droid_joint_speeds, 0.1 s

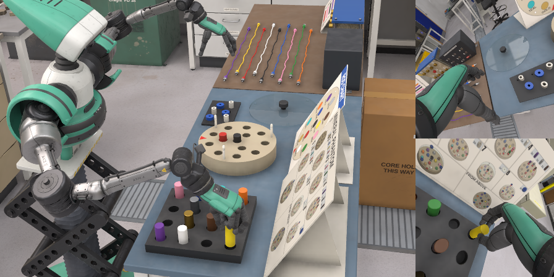R joints 72 61 -46 81 65 -72 14, 620 -409 83, -1 0 -100, 100 -1 -1, 18, tips 15 32 123, 24 65 125, 6 65 124, -10 40 62, -21 39 56. L joints 100 100 -68 116 85 -78 25, 429 444 182, 0 0 -100, -99 -13 0, 96, tips 15 12 123, 21 -106 124, 4 -106 125, -13 -107 122, -28 -104 102. Torso joints 230. Base. Camera 849 -1539 1039, -20 83 -52, 98 20 -5

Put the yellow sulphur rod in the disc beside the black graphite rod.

[0.52, -0.17, -0.10, -0.04, -0.01, -0.45, 0.09, 0.97, -0.001, 0.021, -0.010, 0.000, 0.000, 0.000, -0.006, -0.012, -0.010, -0.003, 0.000, -0.015, 0.000, 0.000, 0.000, -0.03, 0.00, -0.04, 0.01, -0.02, 0.04, 0.01, 0.00, 0.000, 0.000, 0.000, 0.000, 0.000, 0.000, 0.000, 0.000, 0.000, 0.000, 0.000, 0.000, 0.000, 0.000, 0.000, 0.013, 0.000, 0.000, 0.00]
